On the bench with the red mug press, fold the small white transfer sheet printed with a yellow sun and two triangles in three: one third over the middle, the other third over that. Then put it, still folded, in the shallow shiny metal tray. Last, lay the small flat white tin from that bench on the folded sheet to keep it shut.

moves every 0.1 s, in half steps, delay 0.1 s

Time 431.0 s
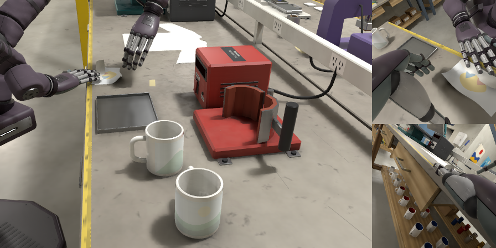C531 R408640518508589544544457579032t561618583i527659610m505671616r482661611l459636596e370542410 L462607536476597507530501595114t516524637i521391641m504391641r488389636l472389618e395547575

hold
R494512499r499488513
hold
hold
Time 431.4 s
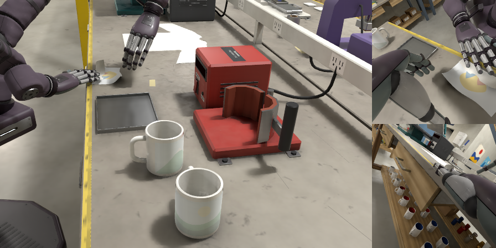C531 R408640518509589544544457579032t561618583i527659610m505671616r482662611l459636596e370542410 L462607536476597507530501595114t516524637i521391641m504391641r488389636l472389618e395547575

hold
Rr499488512l499497502
hold
L497500501500498500500t499493502i500505500m500505500r500505500l500504502
Rr499488511 L495506502499494502500
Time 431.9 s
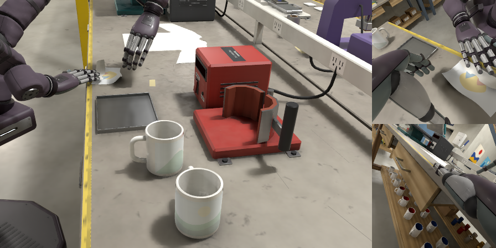C531 R408640518509589544544457579032t561618583i527659610m505671616r482661611l459636596e370542410 L462607536476597507530501595114t516524637i521391641m504391641r488389636l472389618e395547575

L490516506498488504500i500505500m500505500r500505500
L485530510496480507500t500498501i500501500m500501500r500504500l500503501
L483544516495474509500t500495502i500502500m500501500e483504516
L481552519494470511500t501500500i500502500m500502500
